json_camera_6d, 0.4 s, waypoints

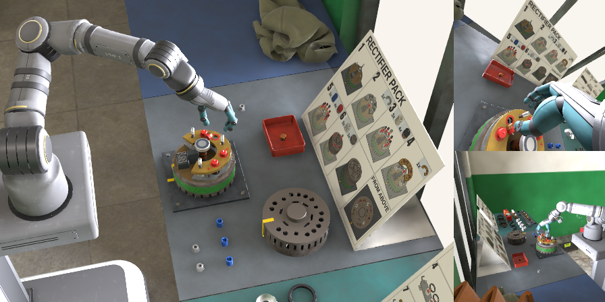R -24 -64 1541, 2 64 77, 97 18 -18, 35, tips 13 15 105, 20 63 105, 5 64 105. Base. Camera 1279, -2 -65 -76
{"arm": {"position": [-0.024, -0.064, 1.541], "rotation": [0.250, -0.745, 0.618, 0.968, 0.179, -0.176], "gripper": 0.035, "thumb": [0.013, 0.015, 0.105], "index": [0.020, 0.063, 0.105], "middle": [0.005, 0.064, 0.105]}, "base": [0.000, 0.000, 0.000]}

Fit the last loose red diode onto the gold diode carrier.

{"arm": {"position": [-0.023, -0.063, 1.539], "rotation": [0.525, -0.655, 0.543, 0.851, 0.388, -0.355], "gripper": 0.041, "thumb": [0.013, 0.013, 0.105], "index": [0.020, 0.065, 0.105], "middle": [0.005, 0.066, 0.105]}, "base": [0.000, 0.000, 0.000]}
